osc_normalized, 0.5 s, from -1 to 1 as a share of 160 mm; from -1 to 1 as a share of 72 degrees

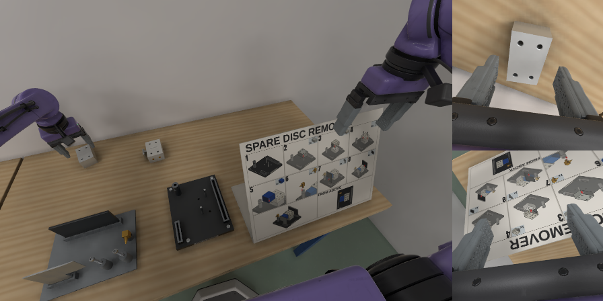R 353 -383 303, 0 0 -100, 10 99 0, 94. L 693 387 66, 14 6 -99, -39 92 0, 70. Base. Camera 126 -19 578, 63 -16 -76, -24 -97 0

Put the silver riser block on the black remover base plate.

[0.000, 0.000, 0.000, 0.000, 0.000, 0.000, -1.00, 0.004, 0.003, -0.012, 0.000, 0.000, 0.000, -0.49, 0.000, 0.000, 0.000]
